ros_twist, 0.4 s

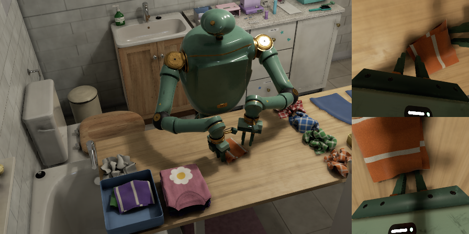R 524 -144 14, -1 14 -99, 96 29 4, 24. L 501 -5 44, 12 -16 -98, -44 -89 10, 25. Base. Camera 1690 -587 1243, -77 16 -62, 26 96 -7

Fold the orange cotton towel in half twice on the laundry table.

right_twist: {linear: {x: 0.000, y: 0.000, z: 0.000}, angular: {x: 0.02, y: 0.00, z: 0.00}}
right_gripper: {position: 0.024}
left_twist: {linear: {x: 0.018, y: -0.015, z: 0.000}, angular: {x: -0.10, y: 0.13, z: 0.68}}
left_gripper: {position: 0.025}
cmd_vel: {linear: {x: 0.000, y: 0.000}, angular: {z: 0.000}}
